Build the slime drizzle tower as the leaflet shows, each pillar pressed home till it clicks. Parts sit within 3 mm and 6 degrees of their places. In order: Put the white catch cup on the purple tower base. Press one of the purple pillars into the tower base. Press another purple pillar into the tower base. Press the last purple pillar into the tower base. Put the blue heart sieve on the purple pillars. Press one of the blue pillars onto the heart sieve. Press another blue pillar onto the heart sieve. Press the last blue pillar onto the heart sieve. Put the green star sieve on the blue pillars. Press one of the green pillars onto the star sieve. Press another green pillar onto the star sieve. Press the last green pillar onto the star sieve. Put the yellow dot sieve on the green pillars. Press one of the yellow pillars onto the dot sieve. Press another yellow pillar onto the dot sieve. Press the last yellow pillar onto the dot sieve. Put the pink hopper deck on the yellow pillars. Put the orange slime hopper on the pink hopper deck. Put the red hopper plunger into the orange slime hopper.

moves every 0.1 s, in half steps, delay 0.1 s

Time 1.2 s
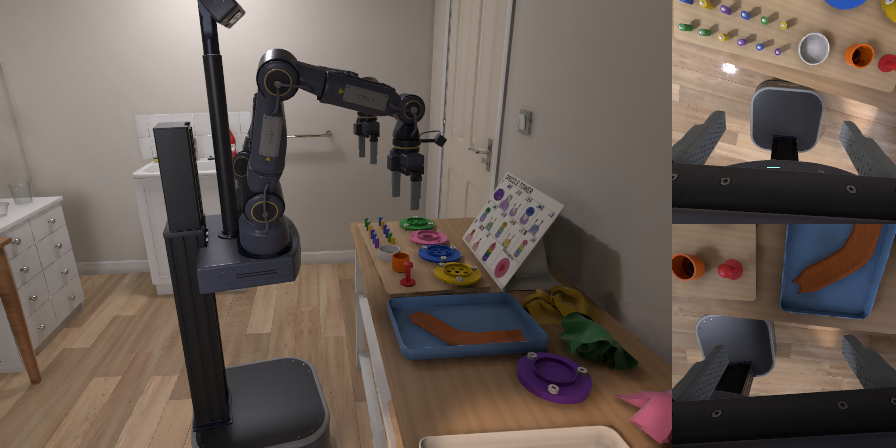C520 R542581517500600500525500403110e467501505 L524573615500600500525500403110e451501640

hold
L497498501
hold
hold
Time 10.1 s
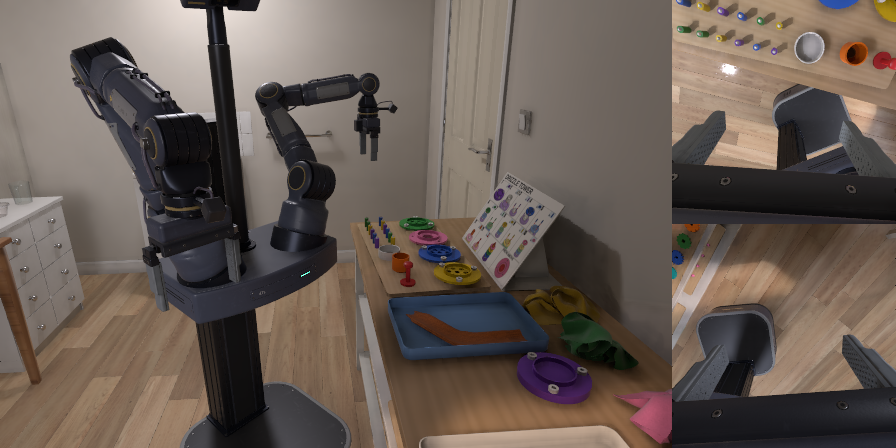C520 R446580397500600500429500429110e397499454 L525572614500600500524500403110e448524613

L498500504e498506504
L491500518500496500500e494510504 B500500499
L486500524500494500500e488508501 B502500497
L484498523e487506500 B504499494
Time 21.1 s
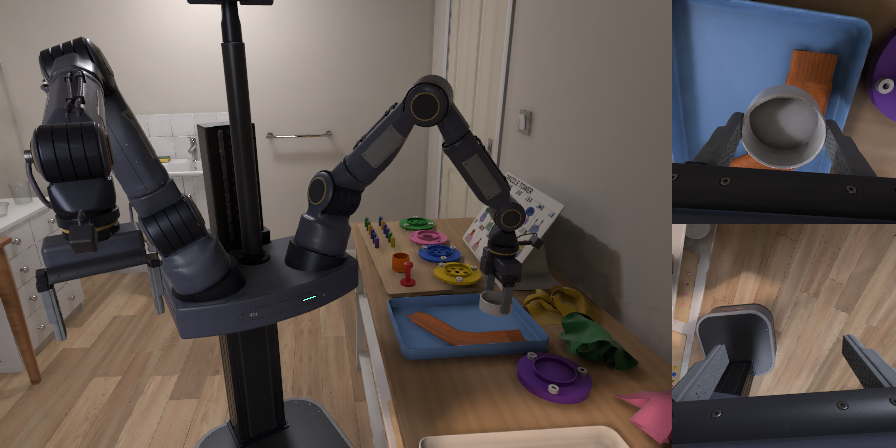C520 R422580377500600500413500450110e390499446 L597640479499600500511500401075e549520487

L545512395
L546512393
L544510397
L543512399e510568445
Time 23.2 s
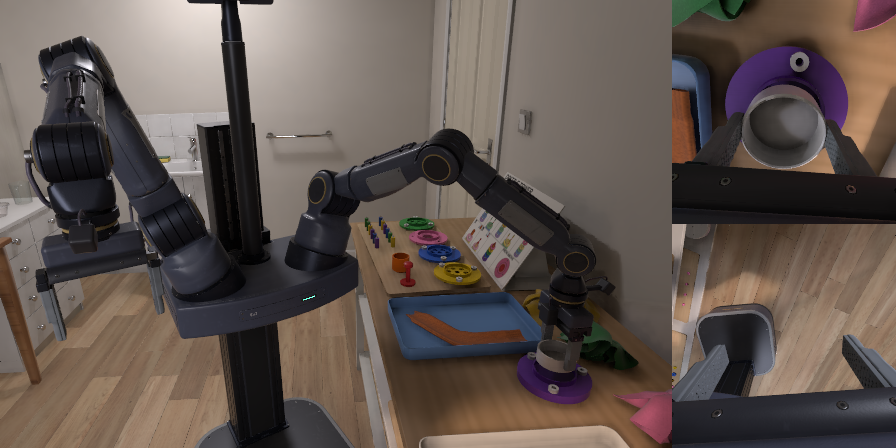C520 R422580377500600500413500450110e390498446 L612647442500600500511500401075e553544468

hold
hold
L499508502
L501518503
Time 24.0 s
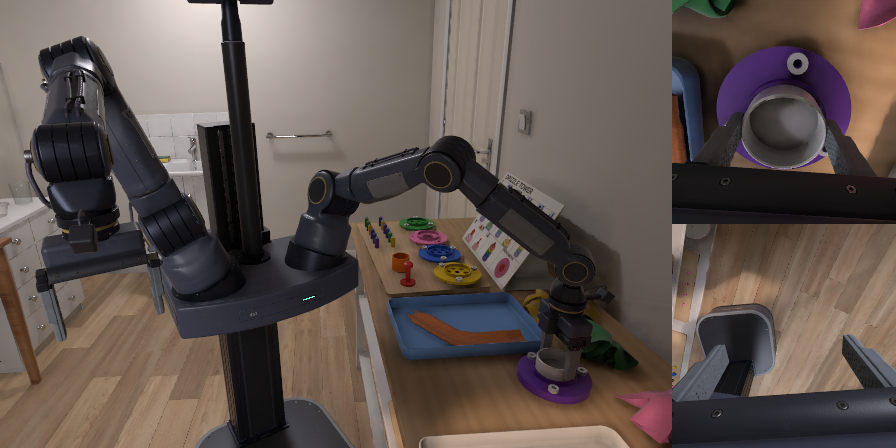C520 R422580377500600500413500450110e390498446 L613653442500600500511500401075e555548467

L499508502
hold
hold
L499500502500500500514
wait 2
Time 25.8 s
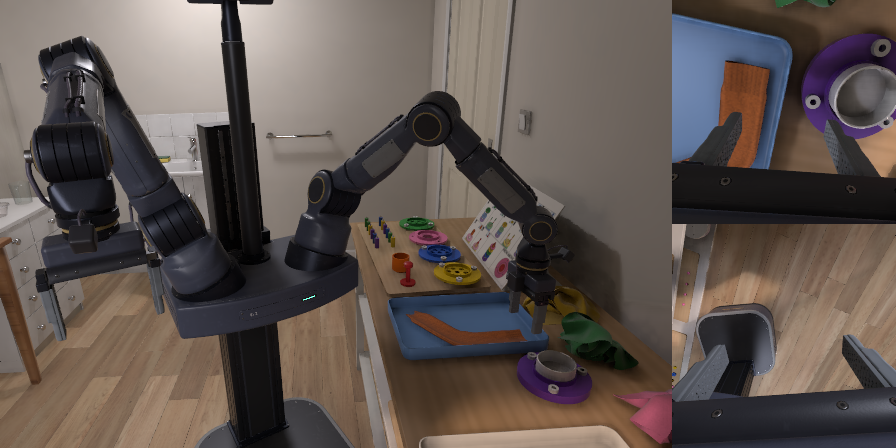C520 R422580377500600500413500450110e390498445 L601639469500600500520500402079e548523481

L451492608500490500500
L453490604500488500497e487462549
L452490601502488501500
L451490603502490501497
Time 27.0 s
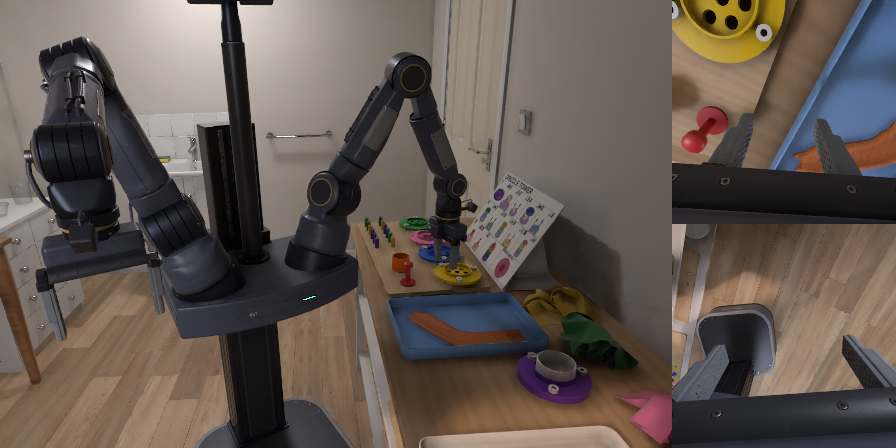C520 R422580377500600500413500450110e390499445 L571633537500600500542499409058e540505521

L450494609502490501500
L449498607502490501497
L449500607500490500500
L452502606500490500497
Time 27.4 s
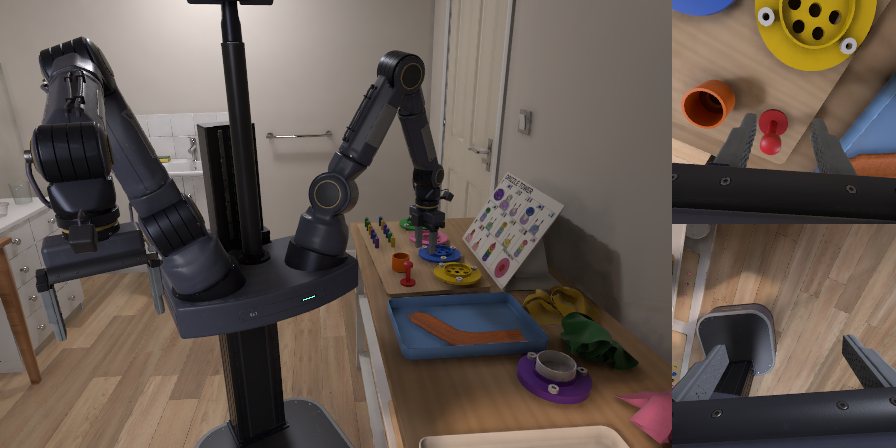C520 R422580377500600500413500450110e390499445 L561633559500600500549500413052e539505531

L453504608500490500500
L452506610502488501496
L452510610502488501500
L451512608500490500497
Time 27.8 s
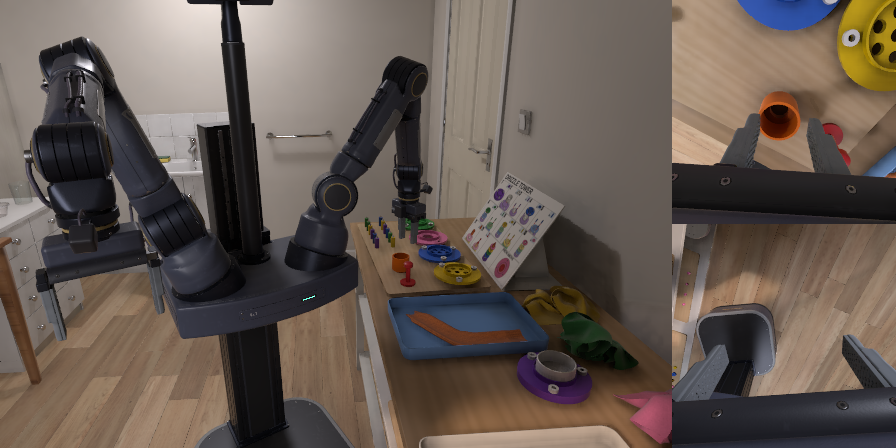C520 R422580377500600500413500450110e390499445 L552634582500600500556500417045e544510540

L452512610500490500500
L452512610500490500497
L451512608502490501500e524554563
L451514603502488501496
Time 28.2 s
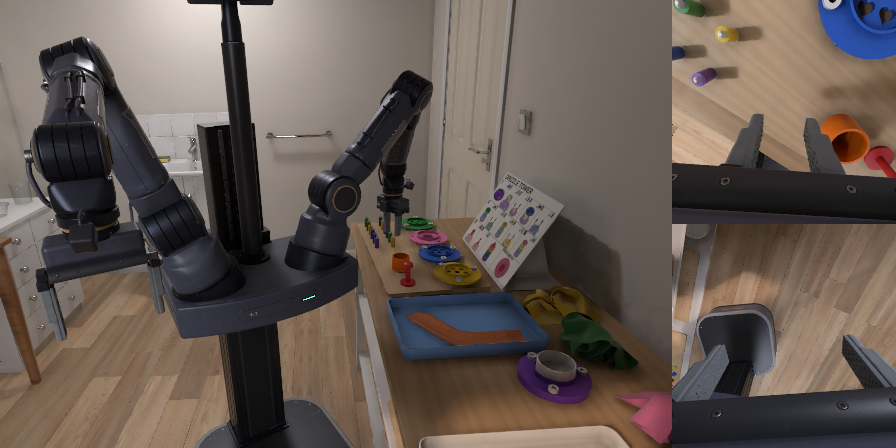C520 R422580378500600500413500450110e390499445 L542637605500600500562500421039e550520553

L454516602500488500500
L462524586500490500500
L475536555
L487532527503498499500
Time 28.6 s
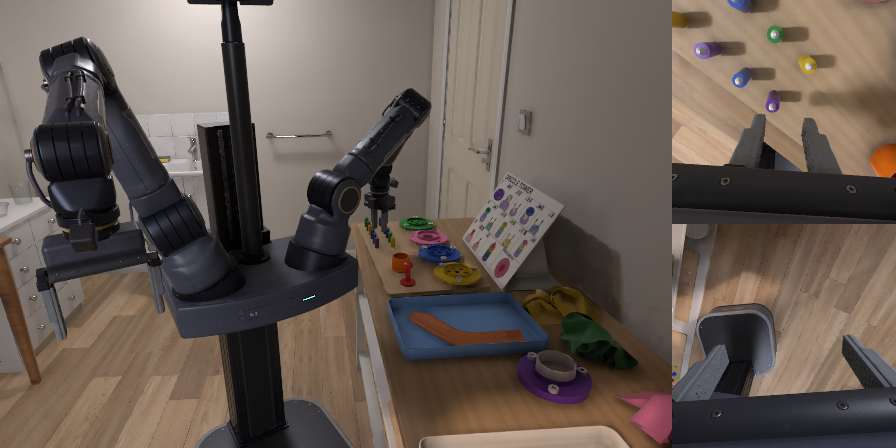C520 R422580378500600500413500450110e390499445 L534642622500600499567500426035e551532567

L496516509
hold
hold
hold
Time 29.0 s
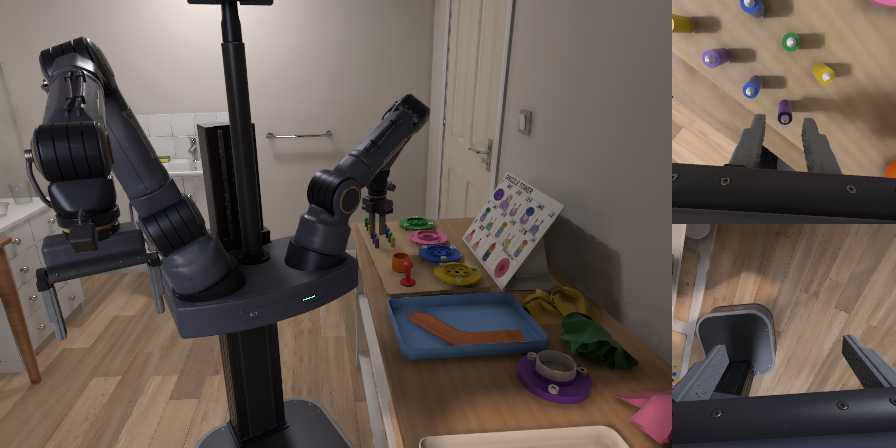C520 R422580378500600500413500450110e390499445 L534644623500600500567500426035e551533568

hold
hold
hold
L499498497
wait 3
L496522498
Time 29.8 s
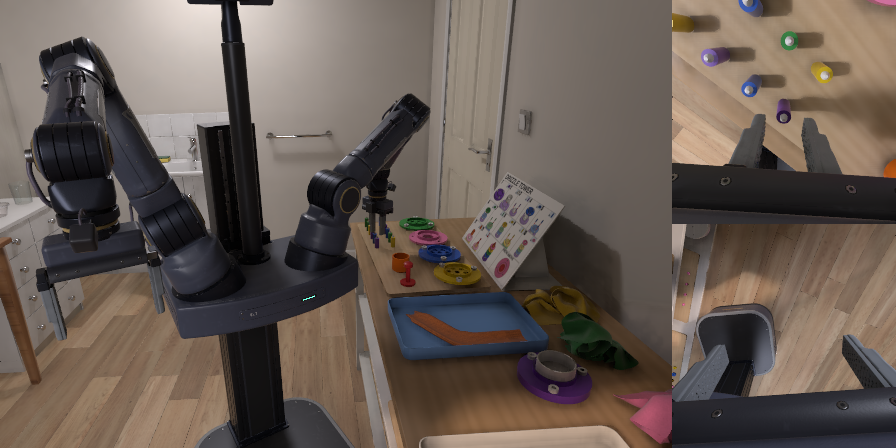C520 R422580378500600500413500450110e390499445 L534644623500600501567500426035e551533568

L497544496
L497552496
L500544500
L497526501
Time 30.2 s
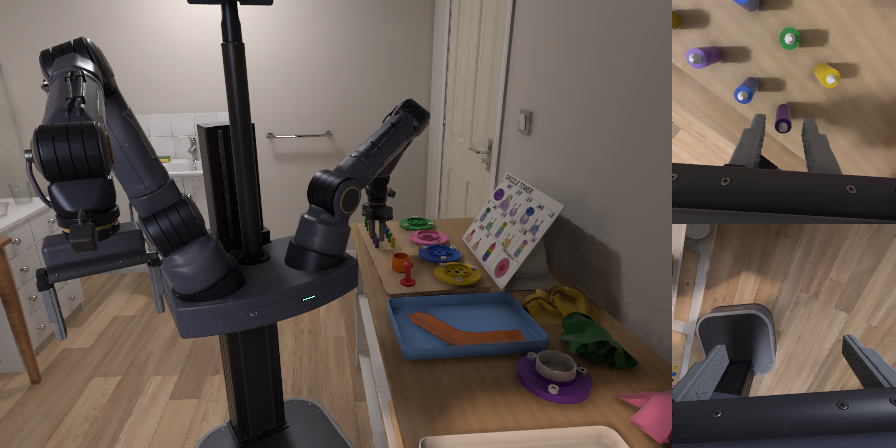C520 R422580378500600500413500450110e390499445 L533653623500600500567500426035e552539572

L497508501
hold
L501498498500500500465
hold
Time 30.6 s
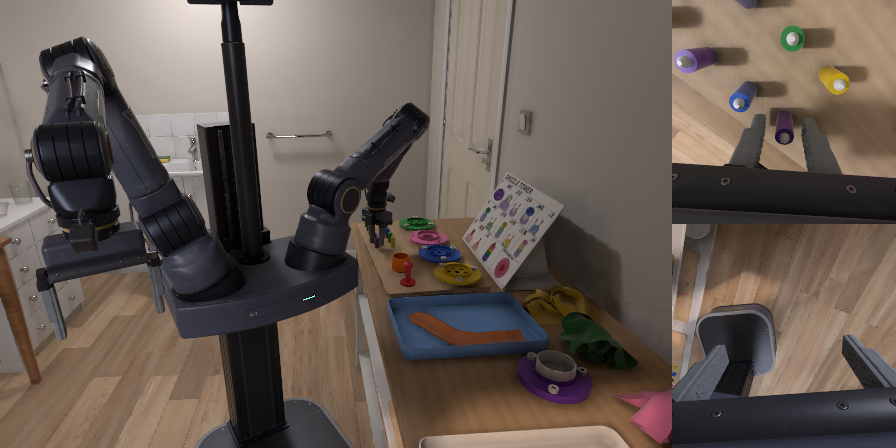C520 R422580378500600500413500450110e390499445 L533655623500600500567500426035e552540572

hold
hold
hold
hold
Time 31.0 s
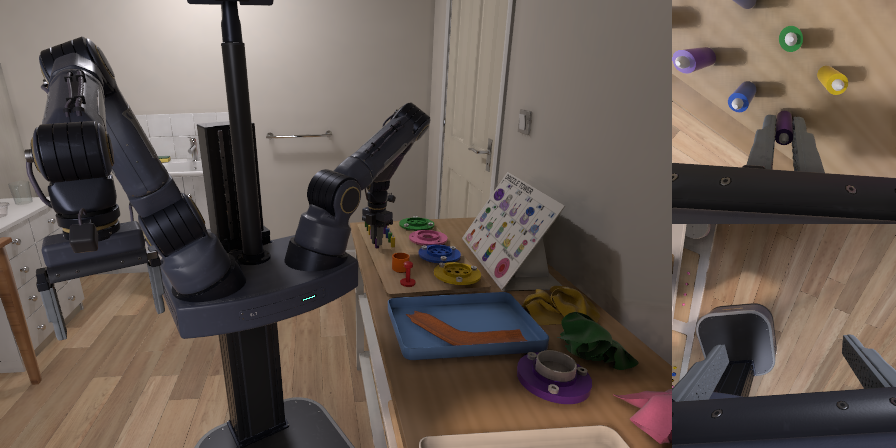C520 R422580378500600500413500450110e390499445 L533655623500600500567500426014e552540572

L497494501
L498466499
L500436496
L512420472
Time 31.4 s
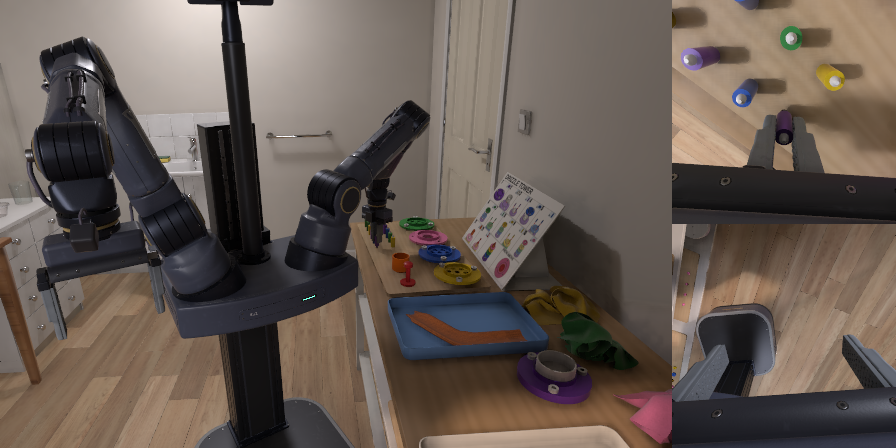C520 R422580378500600500413500450110e390499445 L533648622500600501567501426014e552535569

L523424444
L532440418
L537460402
L540470397
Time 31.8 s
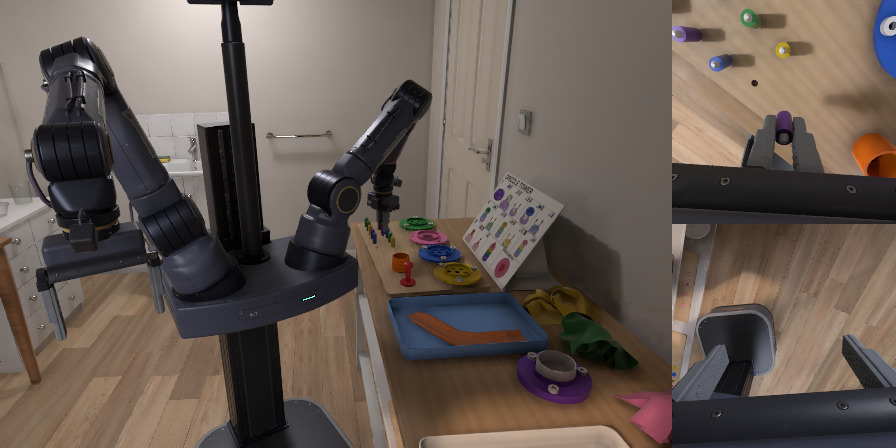C520 R422580377500600500413500450110e390499445 L540636607500600501567501426014e550520554

L541474395
L537478398
L539480394
L540488393
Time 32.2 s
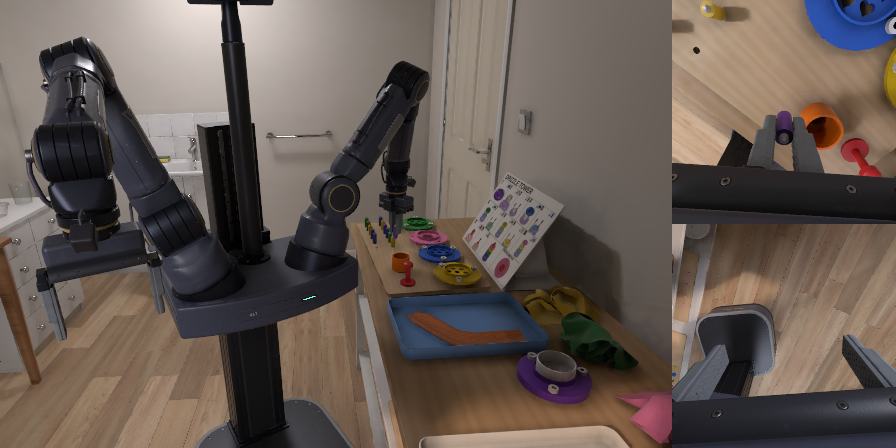C520 R422580377500600500413500450110e390499445 L548631585500600501567501426014e542508539

L536496395
L538498396
L538498396498500499500
L539500394e484486470
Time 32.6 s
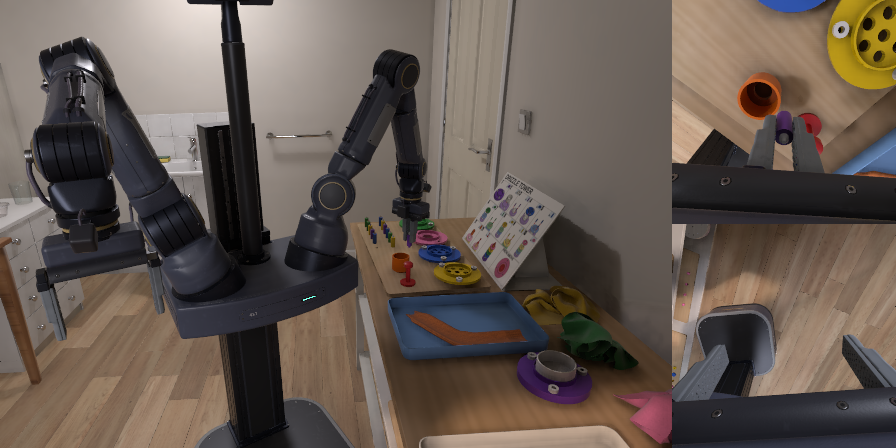C520 R422580377500600500413500450110e390499445 L556630563500600501567501426014e535503532

L538504392
L538504392
L539504394
L541502391
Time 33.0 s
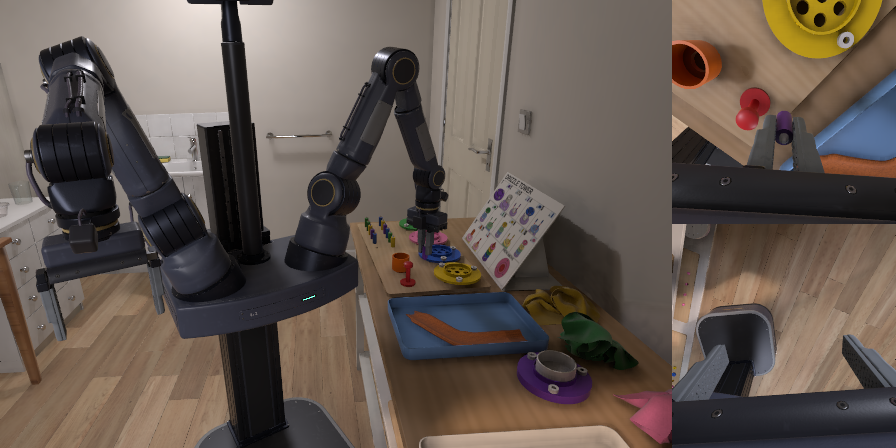C520 R422580377500600500413500450110e390499445 L564631540500600501567501426014e535502524

L541502391
L537500393
L537500393
L538500396
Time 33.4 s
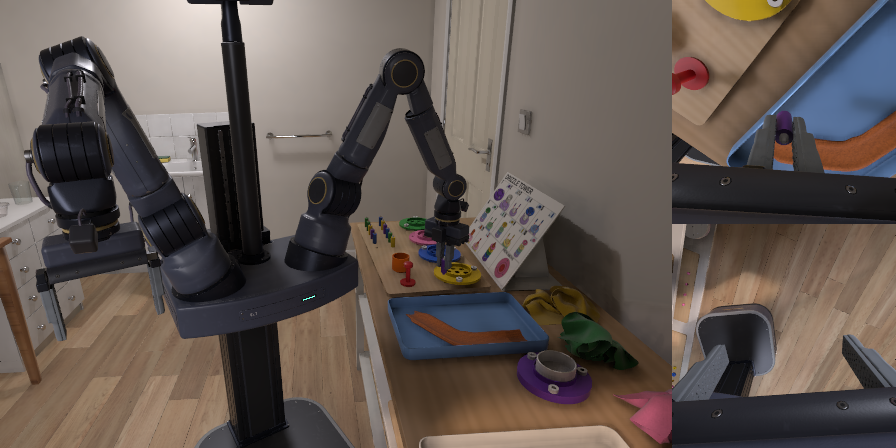C520 R422580377500600500413500450110e390499445 L573632517500600501567501426014e537504511

L542500393
L540500397
L537500398
L538500396
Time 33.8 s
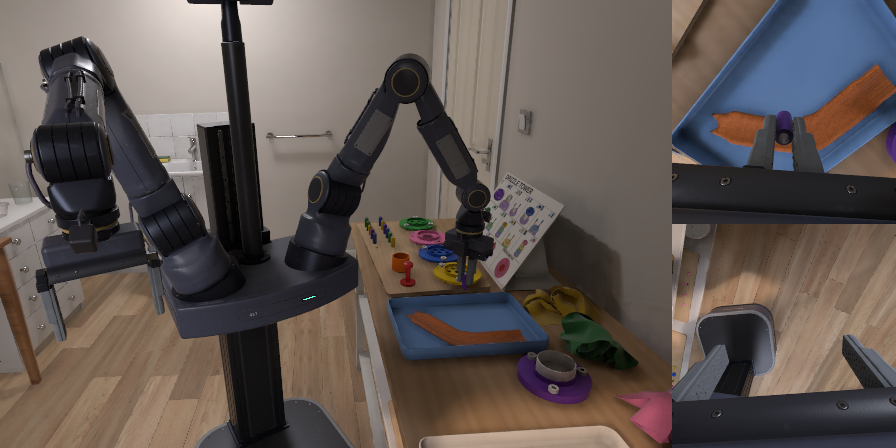C520 R422580377500600500413500450110e390499445 L581632495500600501567501426014e538508497

L543502394
L543502394
L543502392
L540502393
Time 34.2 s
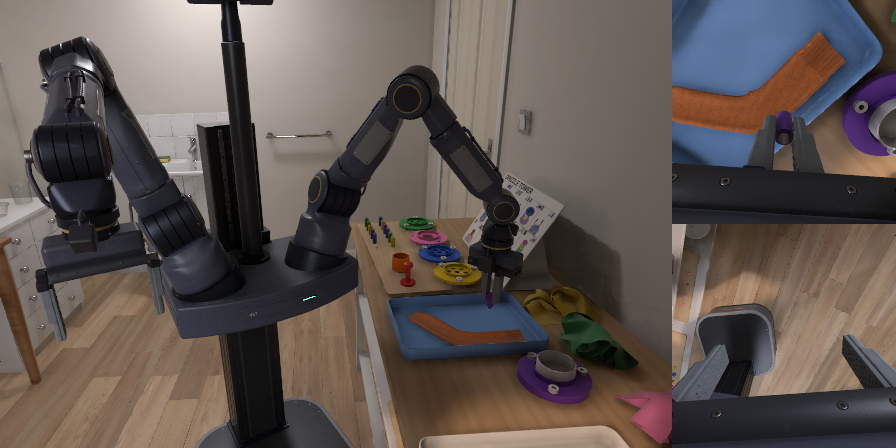C520 R422580377500600500413500450110e390499445 L590633471500600501567501426014e539515483

L538504396
L538504396e505554440
L539504394
L539502394
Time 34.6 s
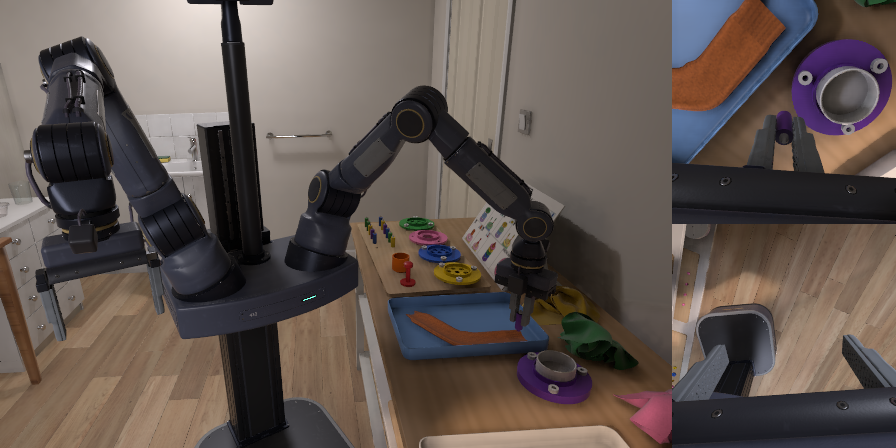C520 R422580377500600500413500450110e390499446 L598634449500600501567501426014e541526470

L540506397
L533524416
L526544435
L514556462
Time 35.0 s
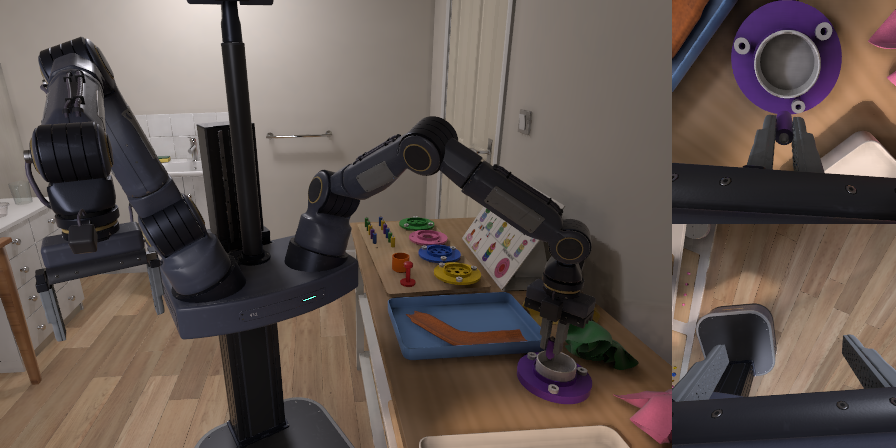C520 R422580377500600500413500450110e390499446 L605639430500600501567501426014e545541462

L503552486
L498530499
L498510504
hold
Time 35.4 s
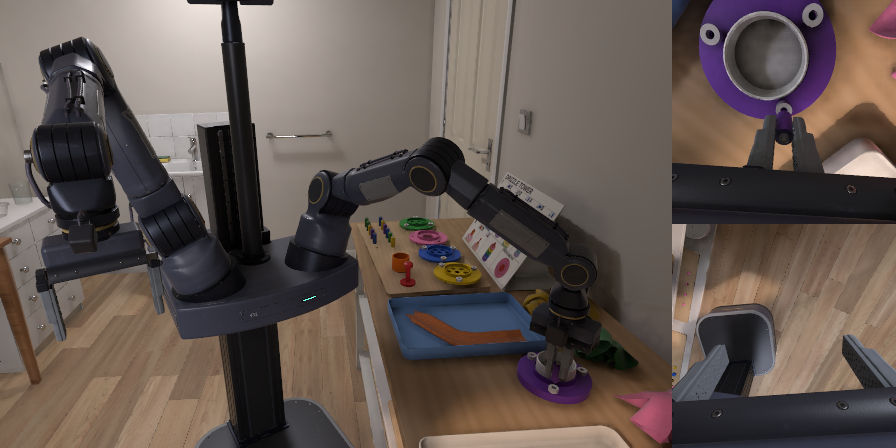C520 R422580377500600500413500450110e390499446 L606646428500600500567500426014e547547460

L499498502
L500500500
L499508502
L499516502
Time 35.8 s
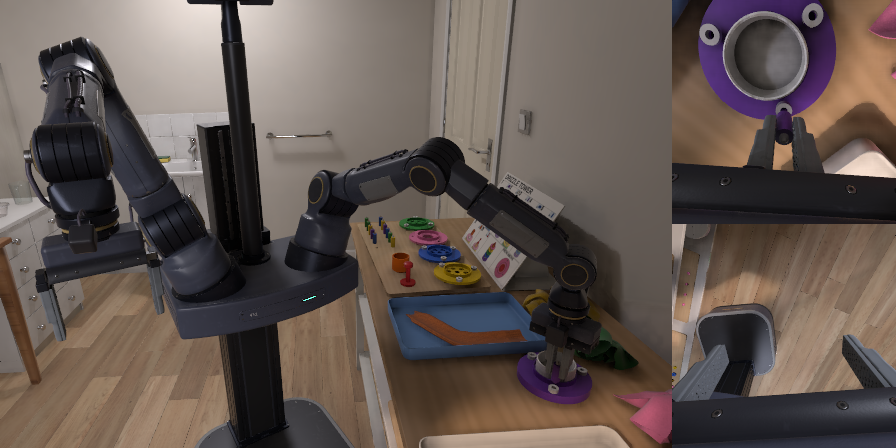C520 R422580377500600500413500450110e390499446 L606647428500600500567500426014e547547460

L499518502
L500516500
L498514499
L499514502
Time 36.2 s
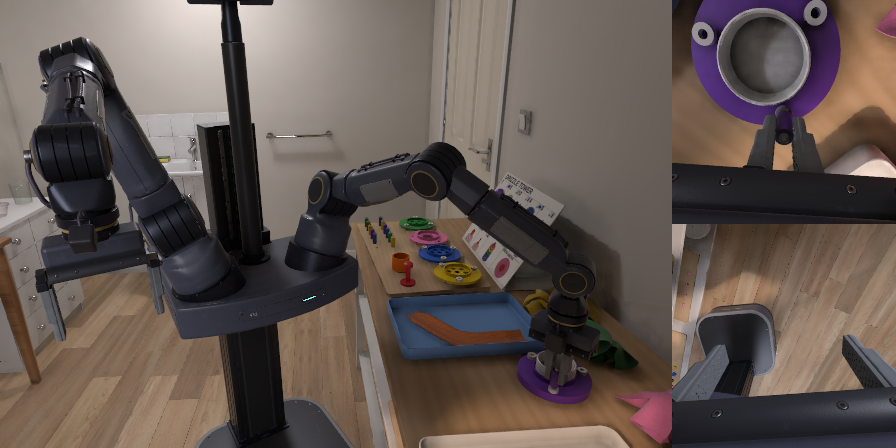C520 R421580377500600500413500450110e390499446 L606651428500600500567500426014e547550460

L499508502
L499508502
hold
hold
L499508502500500500514
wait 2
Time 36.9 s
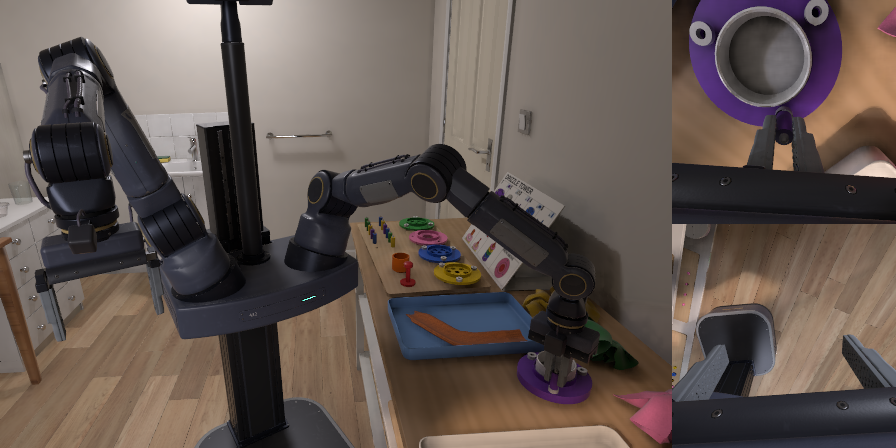C520 R421580377500600500413500450110e390499445 L605651428500600500567500426014e548550460

hold
hold
hold
L499478502
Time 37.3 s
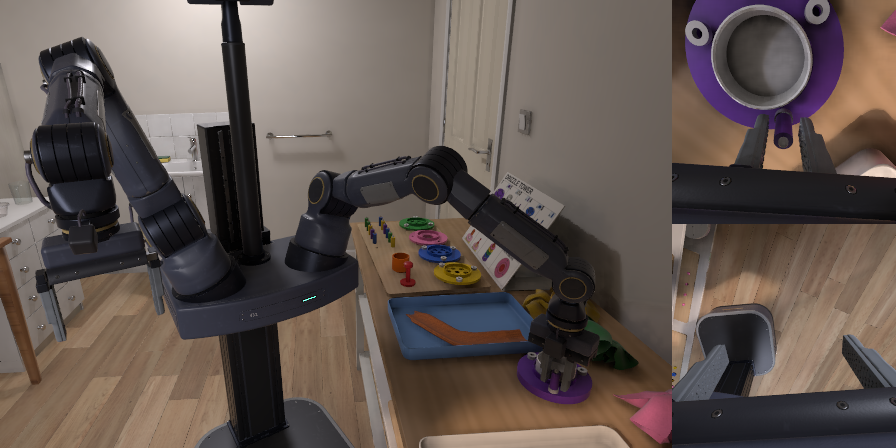C520 R422580377500600500413500450110e390499446 L606652428500600500567500426028e548551459

L502450501
L499422506
L493406519
L481418547500504500500
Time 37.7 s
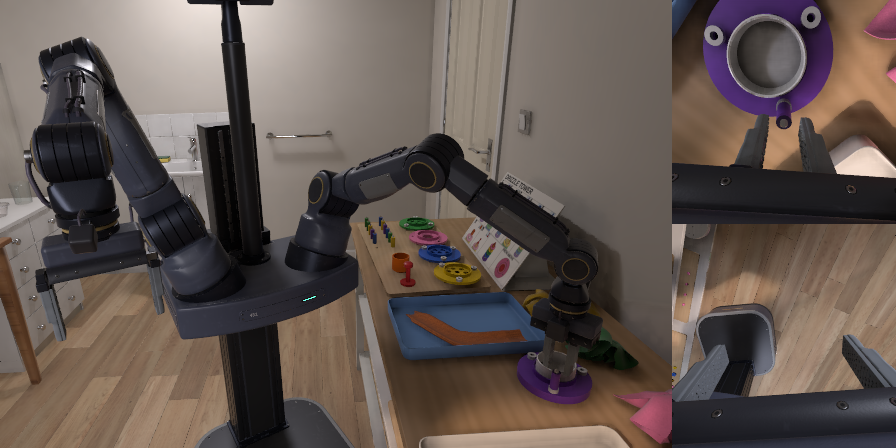C520 R422580377500600500413500450110e390499446 L605638429500600500567500426028e545541462

L471452577500508500500
L467482598500508500500e480434537
L465492607500508500500
L462494608502510501500
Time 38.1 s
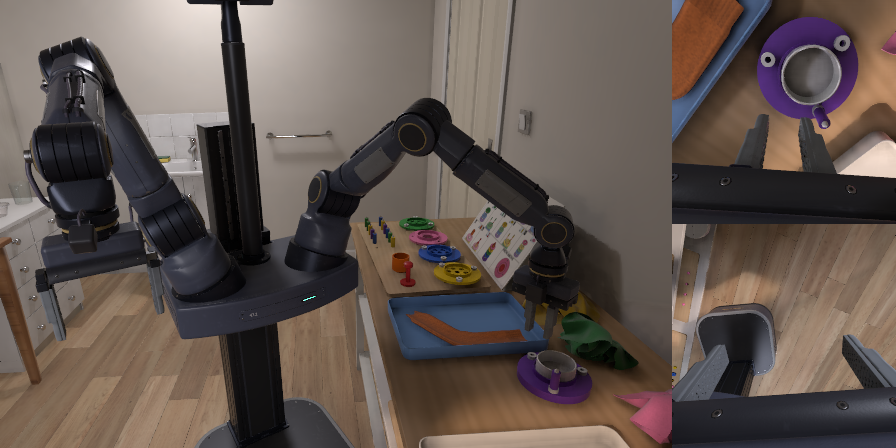C520 R422580377500600500413500450110e390499446 L599632448501600500563499422028e541525471

L461496610502510501500
L462498608500508500504
L459496609500508500500
L460496607502508501500
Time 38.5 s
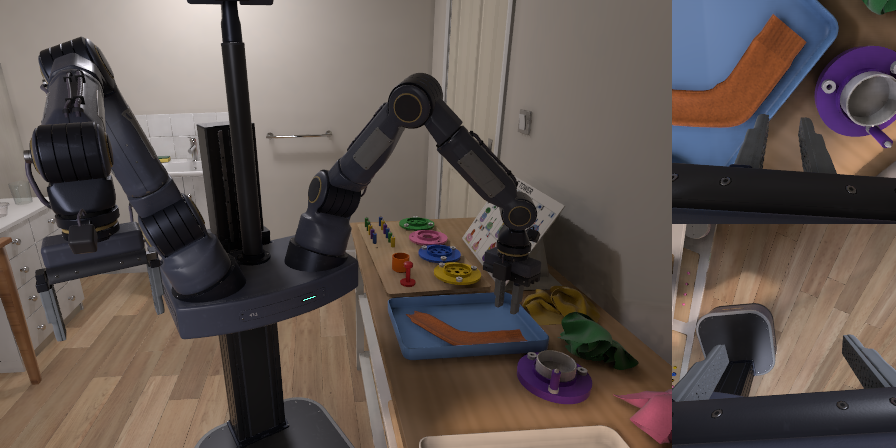C520 R422580377500600500413500450110e390499446 L591631471501600500557499418028e539514484

L462496608502508501500
L463496611502510501497
L462494608500510500500
L460492607500508500500
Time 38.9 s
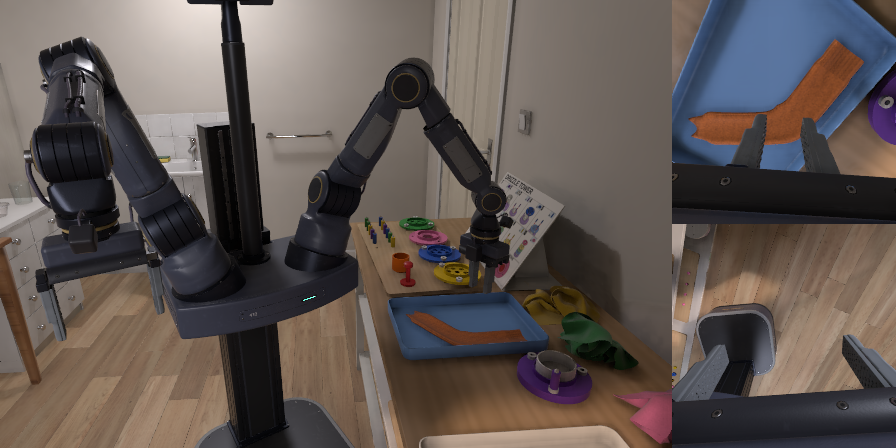C520 R422580377500600500413500450110e390499445 L583630494501600500551500414032e538507499

L460492607502508501500
L462494608502508501500
L465496606500508500500
L464498609499510502500
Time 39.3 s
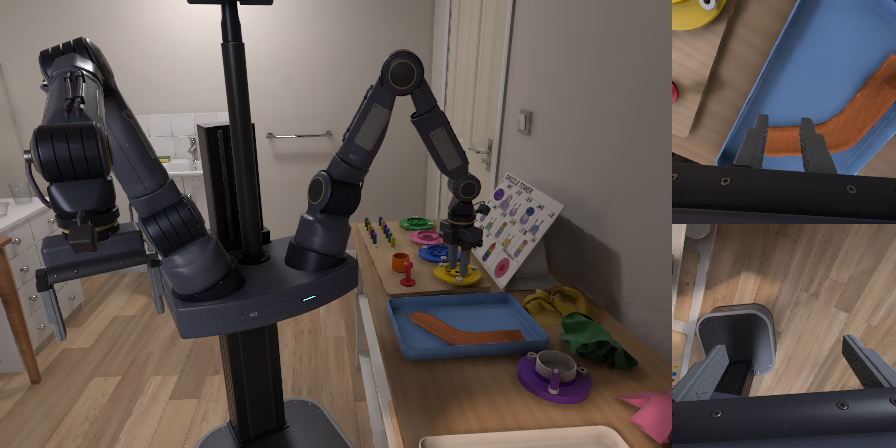C520 R422580377500600500413500450110e390499445 L575629516500600500546500411030e536503514

L463500611502510501500
L460500612502508501505
L460498612500508500500
L462496608500510500500
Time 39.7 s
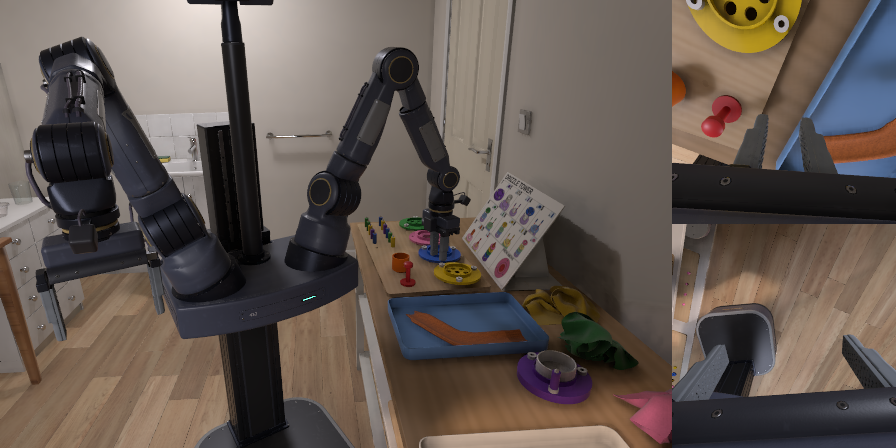C520 R422580377500600500413500450110e390499445 L567629539500600500540500408030e534501526

L459498609502510501500
L460502607502508501505
L460504607500508500497
L459506609500510500500
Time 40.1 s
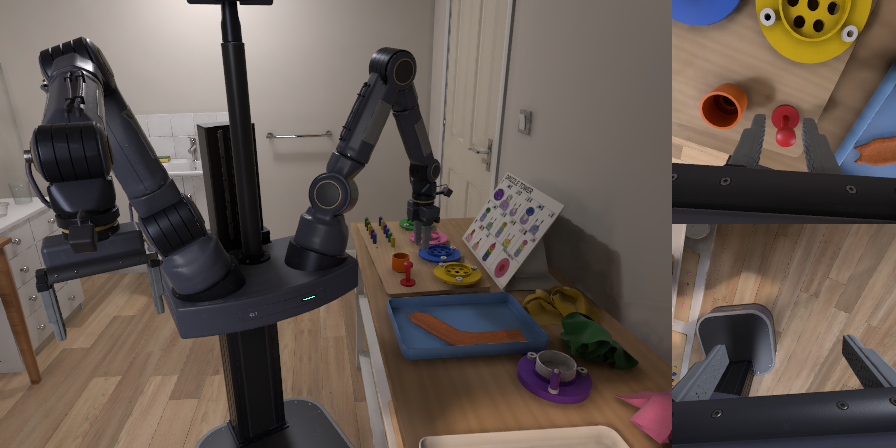C520 R422580377500600500413500450110e390499445 L559629562500600500534500406035e535503532

L462506608502510501500
L462508608502510501500
L463508607500510500500
L461508610500510500500
